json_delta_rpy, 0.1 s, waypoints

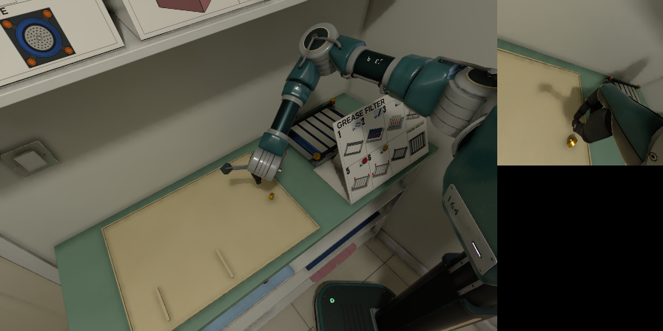R 456 -313 946, 0 0 -100, 11 -99 0, 0, tips 16 37 122, 18 49 123, 6 45 63, -10 43 56, -22 42 51. Base. Camera 416 225 1649, 8 -65 -76, -100 -4 -7

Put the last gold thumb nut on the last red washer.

{"arm": {"position": {"x": 2.8, "y": 19.0, "z": 0.0}, "rotation": {"roll": 0.0, "pitch": 0.0, "yaw": -2.6}, "thumb": {"thumb_x": -1.0, "thumb_y": -2.0, "thumb_z": 3.0}, "index": {"index_x": -1.0, "index_y": 3.0, "index_z": 3.0}, "middle": {"middle_x": 0.0, "middle_y": -1.0, "middle_z": 11.0}, "ring": {"ring_x": 0.9, "ring_y": -2.4, "ring_z": 10.0}, "little": {"little_x": 1.0, "little_y": -3.0, "little_z": 9.0}}, "base": {"forward": -0.2, "left": -0.3, "turn_left": 0.0}}
